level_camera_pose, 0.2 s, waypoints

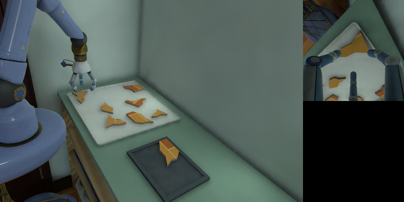R -312 550 1046, 0 100 2, 61 -2 79, 75, tips 0 -44 147, 41 24 147, -40 23 147. Base. Camera 616, 4 50 86, 100 -8 0
R422638511500600502561498579075t500500500i500500500m500500500 B500500500

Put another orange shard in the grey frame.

R416641517499600503564499577074
